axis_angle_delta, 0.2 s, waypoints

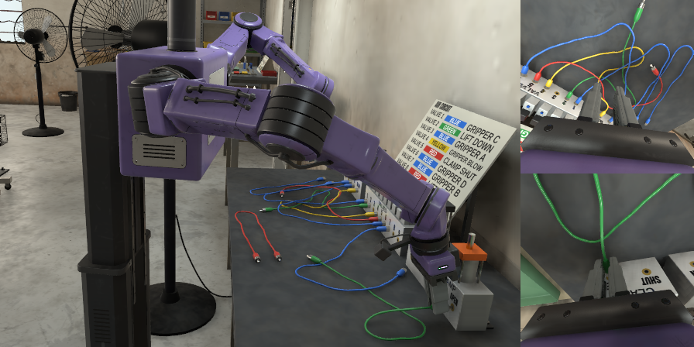R 607 -238 43, 27 4 -96, -16 99 0, 11. L 377 308 164, 6 4 -100, -61 80 0, 23. Base. Camera 306 -1079 541, -6 95 -30, 100 8 5

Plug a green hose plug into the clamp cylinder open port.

right position: 0.3 0.1 0.1; rotation: 0.42 -0.46 0.78 0.1; gripper: 0.0
left position: 0.0 0.1 0.0
base: 0.0 0.0 0.0
